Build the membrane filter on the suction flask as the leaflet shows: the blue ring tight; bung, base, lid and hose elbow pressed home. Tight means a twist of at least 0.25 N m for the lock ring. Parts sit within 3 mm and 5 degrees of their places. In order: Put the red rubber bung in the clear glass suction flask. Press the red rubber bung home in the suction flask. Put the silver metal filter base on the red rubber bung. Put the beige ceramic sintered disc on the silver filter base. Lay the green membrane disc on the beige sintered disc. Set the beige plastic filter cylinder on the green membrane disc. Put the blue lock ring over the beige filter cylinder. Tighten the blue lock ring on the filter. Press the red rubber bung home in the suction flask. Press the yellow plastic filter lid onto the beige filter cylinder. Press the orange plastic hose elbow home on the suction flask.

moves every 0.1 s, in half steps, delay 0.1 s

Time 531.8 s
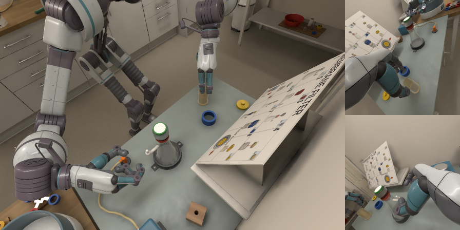C553 R462632311563541566574495433028t524524633i525591635m508554592e349669372 L521640396500600500501500600066t521485654i530399654m506399654e564590529

R500528500517504489500 L501518507
R501520498514504491500 L502514505
R500512500507504495500 L503508504500498500500
L501502503
hold
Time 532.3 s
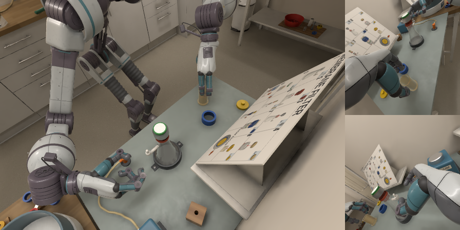C553 R462638311569526568571499429028t524524633i525591635m508554592e351676380 L521645397500600500501500600066t521485654i530399654m506399654e564592531

hold
hold
L498504499
L496506498
L495512497
L496516495
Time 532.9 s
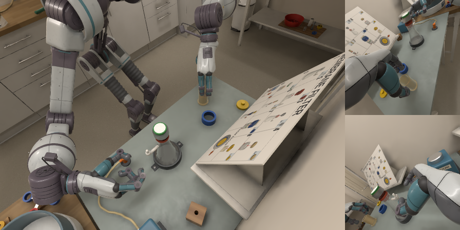C553 R462638311569526568570499429028t524524633i525591635m508554592e351676380 L520645398500600500500500600066t521485654i530399654m506399654e564593530

L497520496
L499520497
L501522498e500506500
L501524498
L502522501
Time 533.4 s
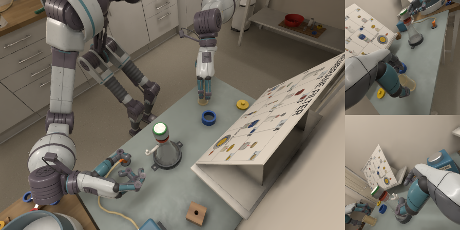C553 R462638311569526568570499429028t524524633i525591635m508554592e351676380 L520650397500600500500500600066t521485654i530399654m506399654e563596530

L500520500
L500516500
L497512501
hold
hold
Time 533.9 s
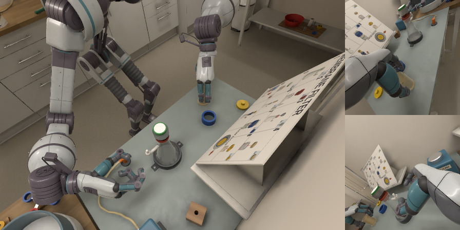C553 R462638311569526568570499429028t524524633i525591635m508554592e351676380 L520654397500600500500500600066t521485654i530399654m506399654e563598530

hold
Lt500499500i500502501m500502500
Lt500495500i500505501m500505500
Lt500492499i500509500m500508500
Lt500490500i500510500m500510500
Lt500489500i500511500m500511500
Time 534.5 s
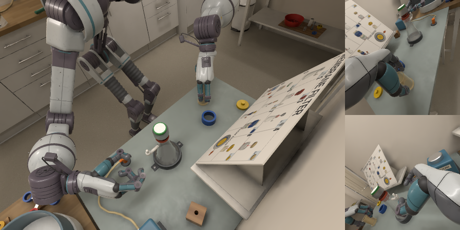C553 R462638311569526568570499429028t524524633i525591635m508554592e351676380 L520654397500600500500500600053t521479653i530406655m506405654e563598530

Li500505500m500505500
Lt500497500i500504500m500504500
Lm500501499
Lt500495499i500505499m500503499
Lt501490498i500507498m500504499
Lt501491498i500505498
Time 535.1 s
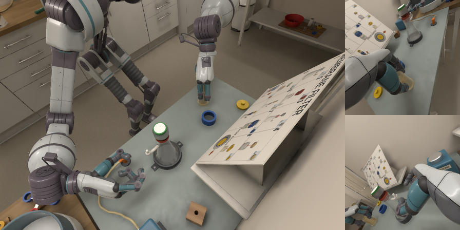C553 R462638311569526568570499429028t524524633i525591635m508554592e351676380 L520654397500600500500500600038t521472654i530415655m506413654e563598530

Lt500492498i500505499m500505499
hold
hold
hold
hold
